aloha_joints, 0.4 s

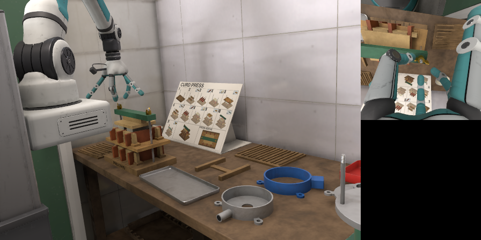R joints -40 22 106 0 51 2, 452 333 258, 0 0 -100, 78 62 0, 49, tips 0 -33 147, 113 -37 129, 19 26 147, -19 26 146, -111 -36 131. Torso joints 754. Base. Camera -241 -822 423, 65 73 -21, 73 -67 -9
[-0.701, 0.393, 1.851, 0.002, 0.892, 0.030, 0.31, 0.000, -0.033, 0.147, 0.113, -0.037, 0.129, 0.019, 0.026, 0.147, -0.019, 0.026, 0.146, -0.111, -0.036, 0.131, 0.754, 0.000, 0.000, 0.000]

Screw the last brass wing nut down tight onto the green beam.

[-0.701, 0.391, 1.849, 0.005, 0.899, -0.804, 0.31, 0.000, -0.033, 0.147, 0.112, -0.037, 0.130, 0.019, 0.026, 0.147, -0.019, 0.026, 0.146, -0.113, -0.037, 0.129, 0.754, 0.000, 0.000, 0.000]
